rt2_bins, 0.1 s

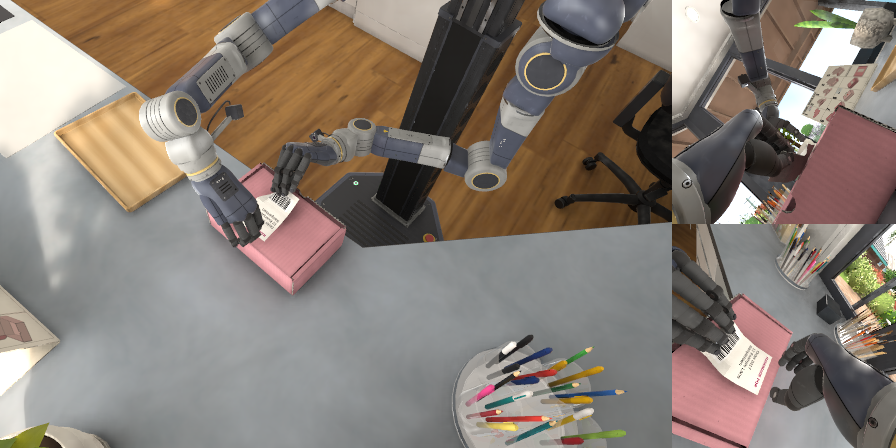R 576 -58 870, 0 -1 -100, -3 100 -1, 35, tips 15 22 125, 21 72 125, 4 72 125, -13 73 122, -28 74 109. L 465 -70 863, 90 16 -40, -43 43 -79, 0, tips 16 -39 124, 21 -49 125, 4 -46 125, -12 -47 122, -27 -49 110. Base. Camera 808 282 1554, -45 -26 -86, -65 75 11

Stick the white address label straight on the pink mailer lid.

0 128 128 128 128 128 128 161 128 128 128 128 128 128 128 128 128 128 128 128 128 128 128 128 128 128 130 127 127 255 128 128 128 128 128 128 128 128 128 128 128 128 128 128 128 128 128 128
